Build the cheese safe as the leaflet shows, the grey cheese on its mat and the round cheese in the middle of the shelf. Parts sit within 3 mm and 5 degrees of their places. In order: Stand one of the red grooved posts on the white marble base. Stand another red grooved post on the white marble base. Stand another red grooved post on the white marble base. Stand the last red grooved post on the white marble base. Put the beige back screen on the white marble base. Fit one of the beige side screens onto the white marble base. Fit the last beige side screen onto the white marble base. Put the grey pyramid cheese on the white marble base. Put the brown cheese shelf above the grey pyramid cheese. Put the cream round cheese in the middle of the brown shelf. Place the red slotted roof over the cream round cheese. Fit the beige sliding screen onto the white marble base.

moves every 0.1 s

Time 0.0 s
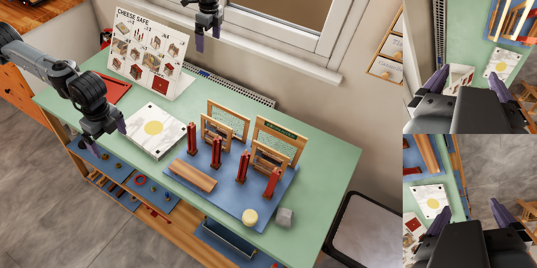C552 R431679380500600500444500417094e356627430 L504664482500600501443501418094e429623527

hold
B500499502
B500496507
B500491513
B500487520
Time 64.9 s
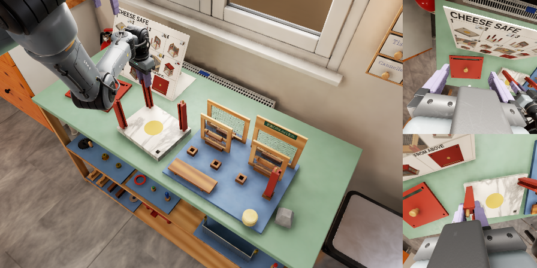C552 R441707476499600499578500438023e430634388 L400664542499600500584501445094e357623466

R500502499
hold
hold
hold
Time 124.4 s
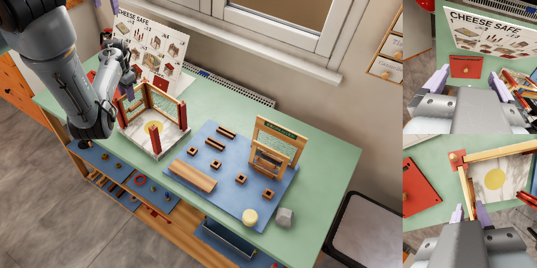C552 R426708458500600500577500436032e431639368 L400664542499600500584501445094e357623466

R500485500
R500477500
R501471499
R509467496500497500500
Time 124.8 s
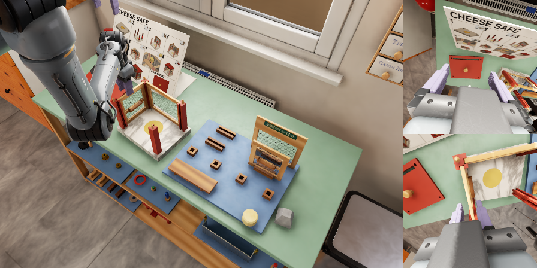C552 R426698458500600500577500436032e431639367 L400664542499600500584501445094e357623466

R518468491500494500500
R529480485500490500500
R537493481500486500500
R541500479499485500500
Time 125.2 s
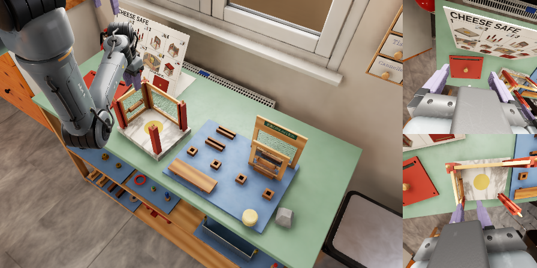C552 R438689452500600501586500448032e430639361 L400664542499600500584501445094e357623466

R542502479499485500500
R543501479500485500500
R543500479500485500500
R543500480500485499500
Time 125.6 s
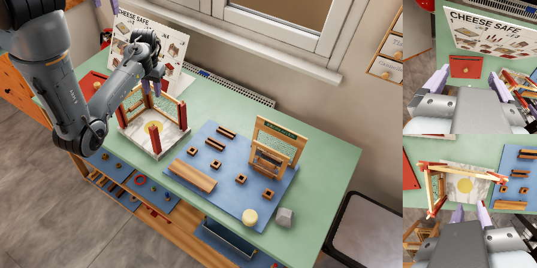C552 R457690442499600500595501469032e426639358 L400664542499600500584501445094e357623466

R543500481500485499500
R542500480500486500500
R540499480500486500500
R539500480500485499500
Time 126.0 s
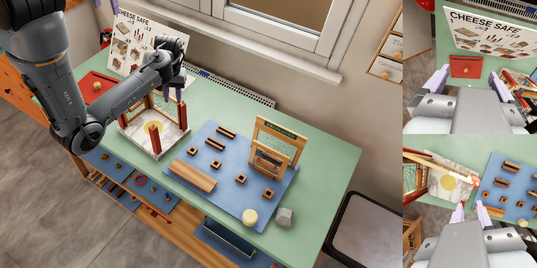C552 R473690435499600501599501488032e425639360 L400664542499600500584501445094e357623466

R541501480499485499500
R543500480499485499500
R543499479500485500500
R543499479500485500500
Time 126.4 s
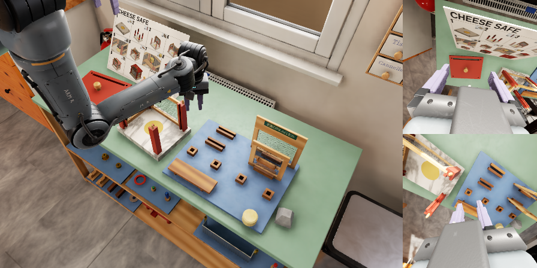C552 R494690425499600500599500514032e428639365 L400664542499600500584501445094e357623466

R542499480500485499500
R542499480500486499500
R540499479500486500500
R540500479500485500500
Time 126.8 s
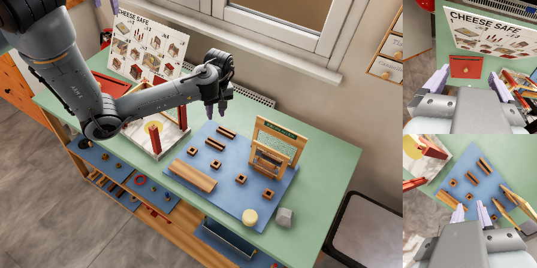C552 R510690417499600500594500533032e437638371 L400664542499600500584501445094e357623466

R541501478500485499500
R542499478500485499500
R542497479499485500500
R542497480499485500500
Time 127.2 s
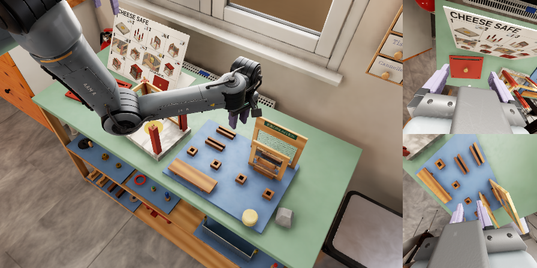C552 R530689406499600500582500557032e452635372 L400664542499600500584501445094e357623466

R543498479500486499500
R544499479500486499500
R544500481500485500500
R542504483500485500500
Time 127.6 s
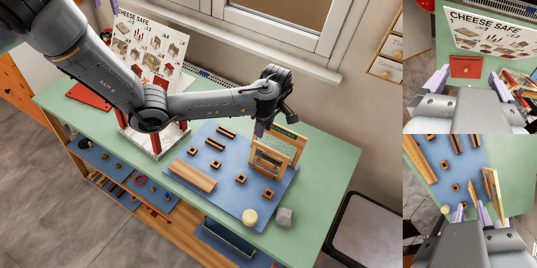C552 R549689397499600500567501574032e470629369 L400664542499600500584501445094e357623466

R537510484500487499500
R524524487500491499500
R511536492501496500500
R502540496
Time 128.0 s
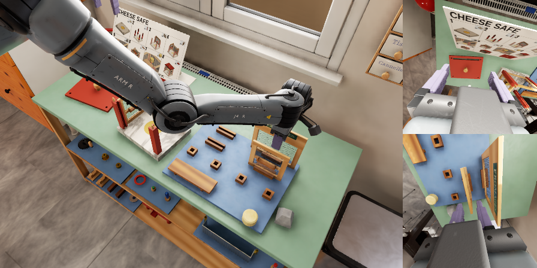C552 R561699392499600500556501583032e484621362 L400664542499600500584501445094e357623466

R501535499500500499500
R501526501
R500518501
R500509501
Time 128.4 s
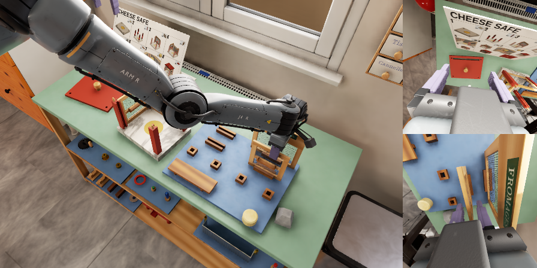C552 R561711392499600500556500583032e488617363 L400664542499600500584501445094e357623466

hold
hold
hold
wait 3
R499501499500500500488
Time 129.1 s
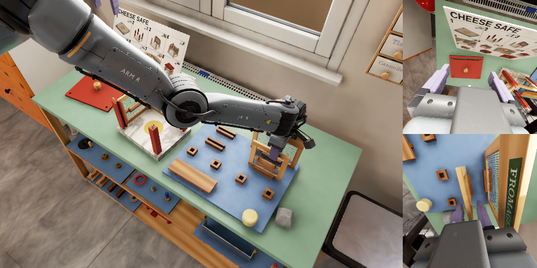C552 R561711392500600500556500583032e488617363 L400664542499600500584501445094e357623466

R499502498
hold
hold
hold
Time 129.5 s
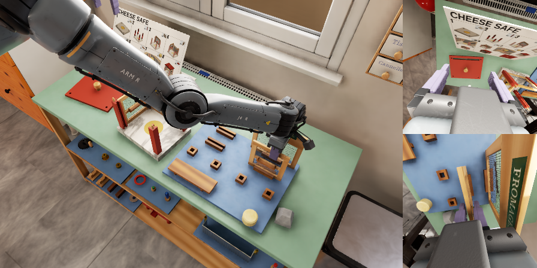C552 R561712391500600500556500583020e488617363 L400664542499600500584501445094e357623466

R500500500500499500480
hold
R500500500500500500500
hold
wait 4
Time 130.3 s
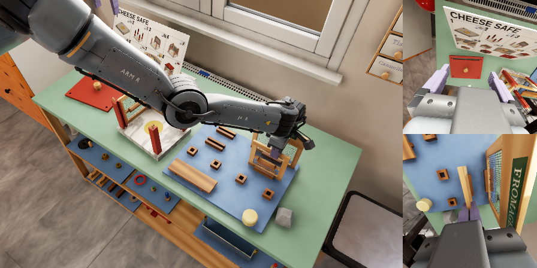C552 R561712391500600500556500583007e488617363 L400664542499600500584501445094e357623466

Re507493498
Re513488497
Re514487498
Re512487500
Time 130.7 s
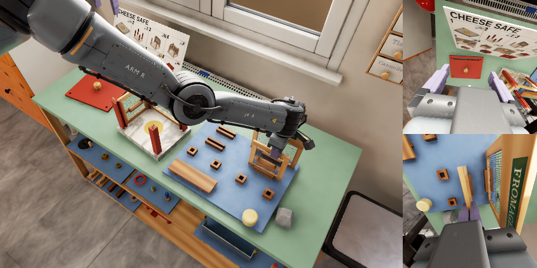C552 R561712391500600500556500583007e492613362 L400664542499600500584501445094e357624466

Re512486502
Re511486504
Re510487506
Re510487508
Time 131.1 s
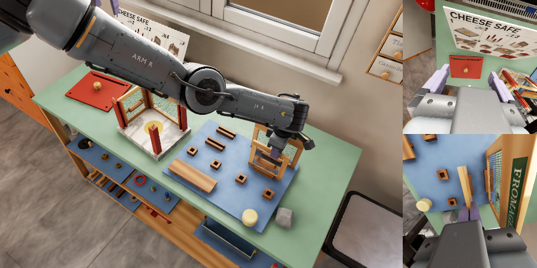C552 R561712391500600500556500583007e497607364 L400664542499600500584501445094e357623466

Re509487510
Re508487512
Re507488514
Re506488517
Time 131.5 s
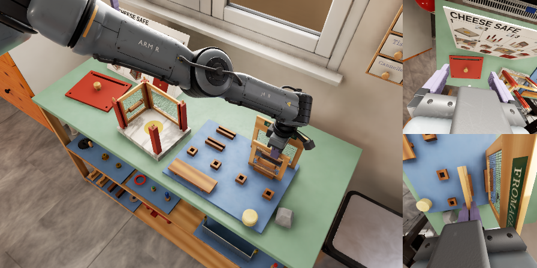C552 R561712391500600500556500583007e501602369 L400664542499600500584501445094e357623466

R500499500e504489517
R501495501500500499500e502493508
R501491500e502499493
R500487500500500500500e503502476
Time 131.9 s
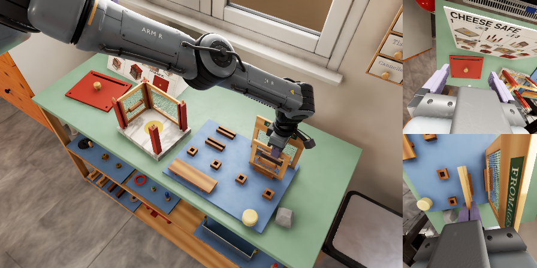C552 R561710391501600500556500583007e502599372 L400664542499600500584501445094e356623466

R498486500e503503469
R499488499e502501476
R499490499
R497490500
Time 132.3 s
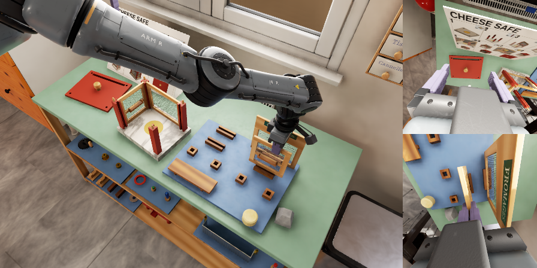C552 R561705391500600500556500583007e503600361 L400664542499600500584501445094e357623466

R495490499
R490488498500502501500
R485486498500503501500
R479484498500504500500
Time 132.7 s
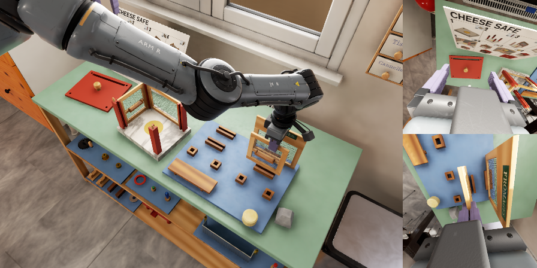C552 R557700390500600500558500582007e503599351 L400664542499600500584501445094e357623466

R473484498500506500500
R471485497500507500500
R471486497500507501500
R471488498501506501500
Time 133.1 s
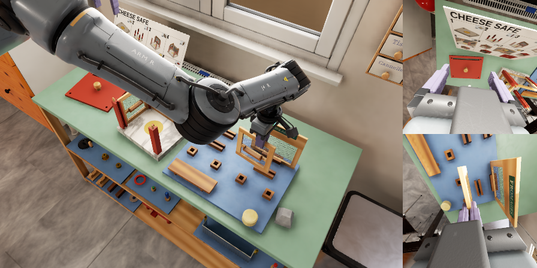C552 R544693389501600499566500575007e501598336 L400664542499600500584501445094e357623466

R470489499501507501500
R471488499500508500500e500487481
R471487500500508500500e504482484
R472487503500510501500e504484489
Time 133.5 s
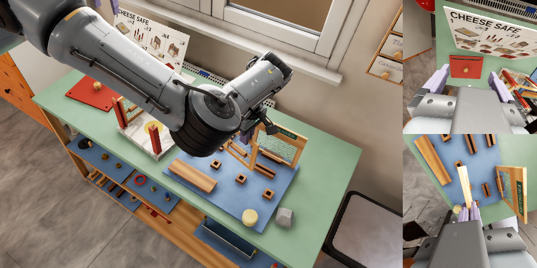C552 R531687389501600500574499568007e500592327 L400664542499600500584501445094e357623466

R471488505500513501500e504487494
R473489508500515500500e503491497
R475492509500515501500e503495500
R478493510500515501500e503496503
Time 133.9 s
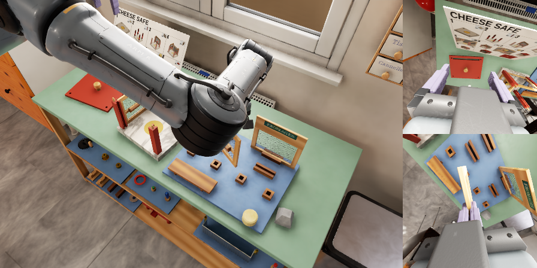C552 R520683391501600500585499553007e502588326 L400664542499600500584501445094e357623466

R481493511500515500500e504496505
R481494512500515500500e504498506
R481494512500515500500e503500507
R480494512500515501500e503500507
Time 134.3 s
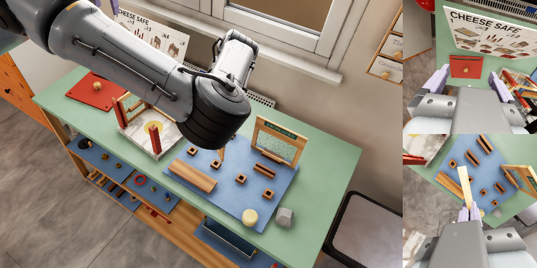C552 R512680396501600500595499532007e503587328 L400664542499600500584501445094e357623466

R480494512500515501500e504499508
R480494511500515500500e504500509
R481493511500516500500e504500509
R480493510500516500500e503501509
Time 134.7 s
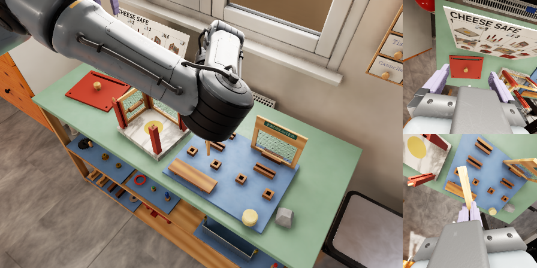C552 R502677402500600500600500506007e505587332 L400664542499600500584501445094e357623466

R480494510500515500500e503500510
R480495511500515501500e503501512
R481495512500515501500e503503513
R481494512500515500500e504502514
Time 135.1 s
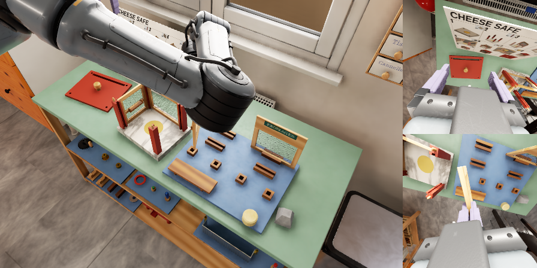C552 R493675406500600500599500483007e506588337 L400664542499600500584501445094e356623466

R481493511500515500500e504501515
R480493511500515500500e503501516
R479494511500515500500e503500518
R479495512500515500500e504499521
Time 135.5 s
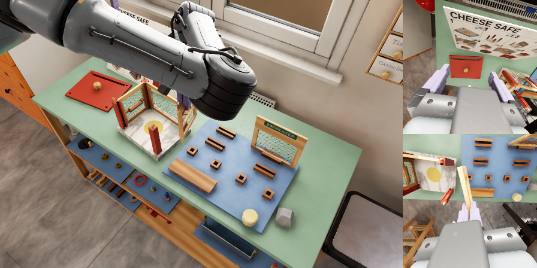C552 R484672411500600500592500461007e508588345 L400664542499600500584501445094e356623466

R479494512500515500500e506496522
R477494513500515501500e505494527
R477494515500514501500e505492529
R479496514500510500500e503495527
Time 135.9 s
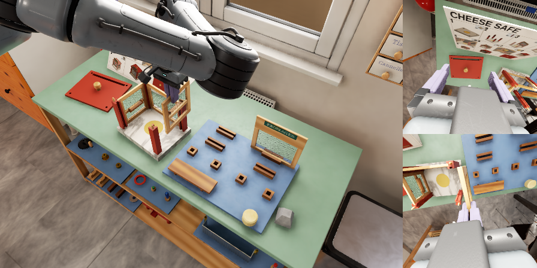C552 R474670417500600500581500441007e510586356 L400664542499600500584501445094e357623466

R483498512500506500500e501498523
R487499509500503500500e500500517
R492500507e499500512
hold
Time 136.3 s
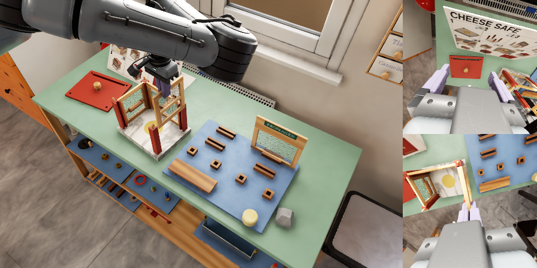C552 R468669421500600500577500437007e510586364 L400664542499600500584501445094e357623466

R499500501
R500500500500501500500
hold
hold
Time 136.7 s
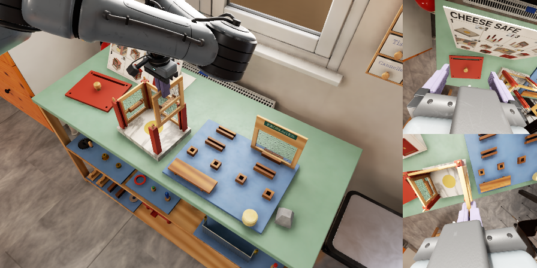C552 R468669422500600500577500436007e510586365 L400664542499600500584501445094e356623466

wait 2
R499500501
R497500502e502496505
R496500504e502495508
R495500505e501496509
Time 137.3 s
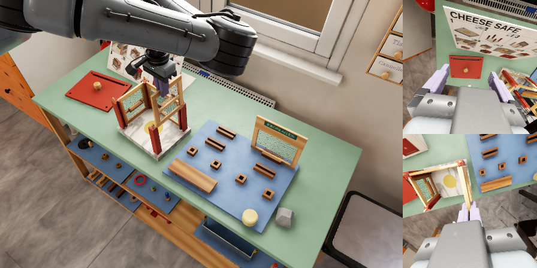C552 R467669423500600500577500436007e510585367 L400664542499600500584501445094e357623466

R494501506e500498509
R495502506e500498509
R496501505e501496508
R497500503e501495507
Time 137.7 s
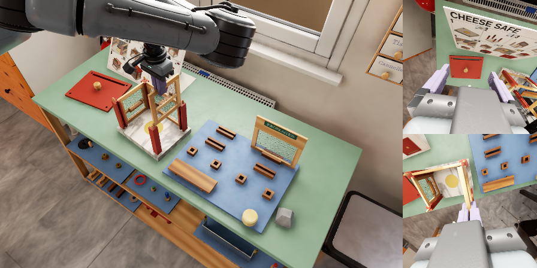C552 R465670425500600500577500436007e510584371 L400664542499600500584501445094e356623466

hold
R499500500
hold
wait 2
R500500501
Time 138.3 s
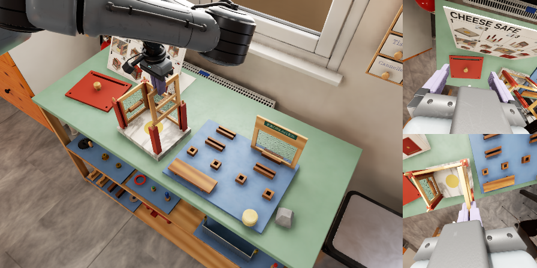C552 R464670425500600500577500436007e510583372 L400664542499600500584501445094e356623466

Re502495502
R500499501
hold
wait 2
R500501500
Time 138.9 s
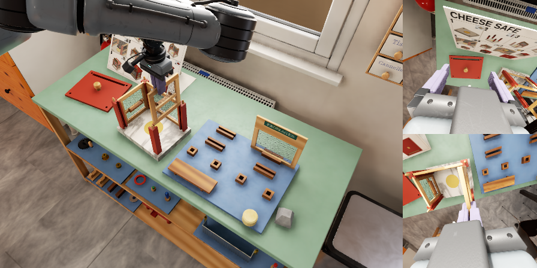C552 R464670426500600500577500436007e510582373 L400664542499600500584501445094e357623466

Re501496502
R500502501
R500502502e501495504
R499503500e502494503
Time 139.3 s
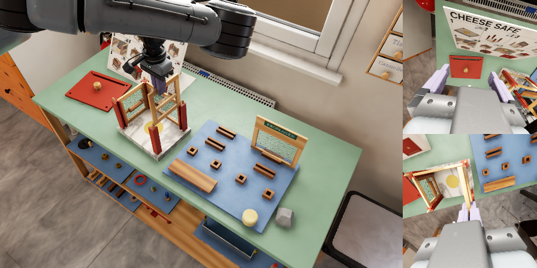C552 R464671426500600500577500436007e511580374 L400664542499600500584501445094e357623466

R500503500e501495503
R501504499e501496501
R501505500e501496502
R501505501e501497502
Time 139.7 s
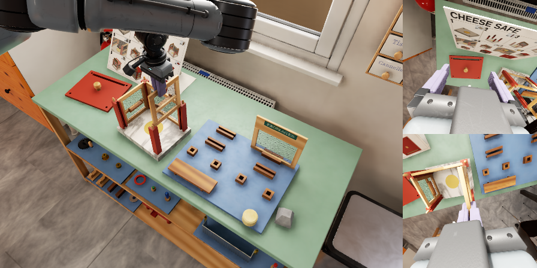C552 R464673426500600500577500436007e511578375 L400664542499600500584501445094e356623466

R500504501
R500504500
R500505500
R500504500
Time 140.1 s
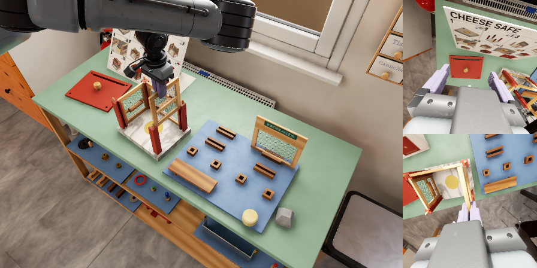C552 R465675426500600500577500436007e511579376 L400664542499600500584501445094e356623466

R499503500
R500503500
R500502500
R500501500
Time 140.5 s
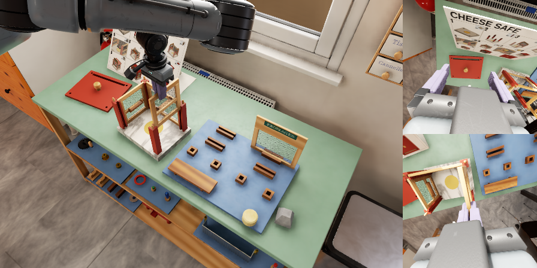C552 R464676426500600500577500436007e510579376 L400664542499600500584501445094e356623466

hold
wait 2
R499500500
R499501499
R500502499
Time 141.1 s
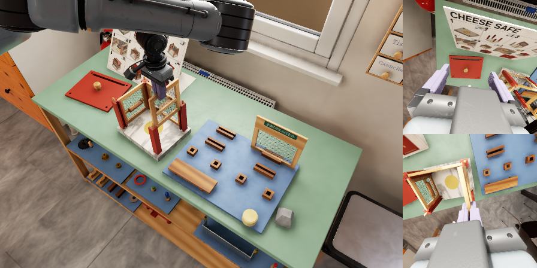C552 R464676426500600500577500436007e510580376 L400664542499600500584501445094e356623466

R500503500
R500504500
R500505500
R500505499
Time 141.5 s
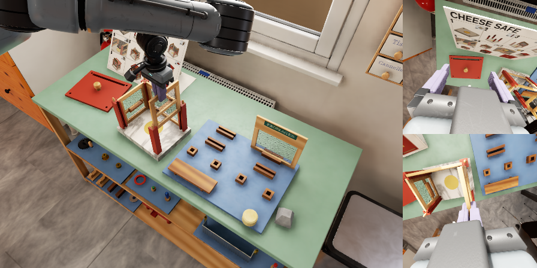C552 R464678426500600500577500436007e510581376 L400664542499600500584501445094e356623466

R500505500
R500506500501500500500
R500506500
R500505500
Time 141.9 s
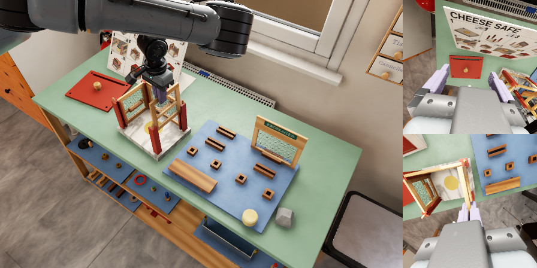C552 R464681426500600500577500436007e510582375 L400664542499600500584501445094e356623466

R500505501
R500505501
R500505500
R500504499
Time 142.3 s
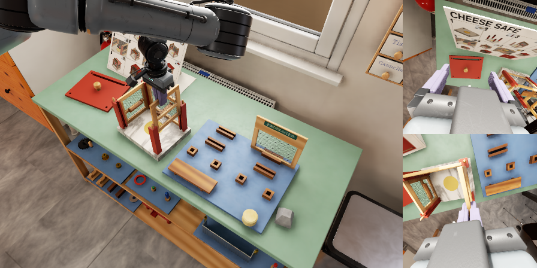C552 R464683426500600500577500436007e509583375 L400664542499600500584501445094e356623466

R500505499
R500505500
R500505501
R500505500
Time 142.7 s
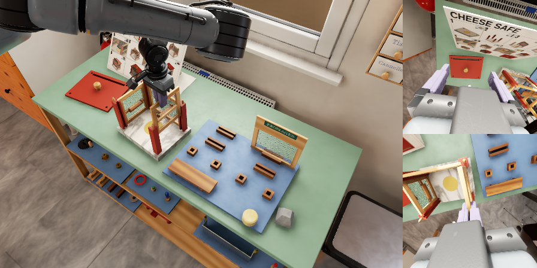C552 R464685426500600500577500436007e509584375 L400664542499600500584501445094e356623466

R500506500
R500506500
R500505500
R500505499
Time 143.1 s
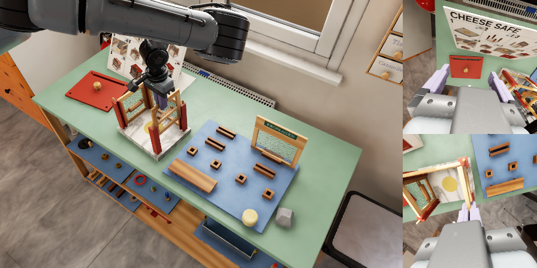C552 R464688426500600500577500436007e508585375 L400664542499600500584501445094e356623466

R500505499
R501505500
R501505501
R500506501
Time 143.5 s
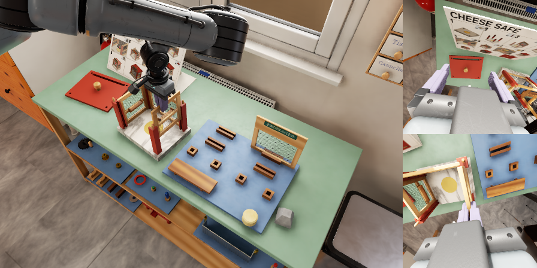C552 R464690426500600501577500436007e508586375 L400664542499600500584501445094e356623466

R500506500
R500505500
R500505501
R500506501e499500504
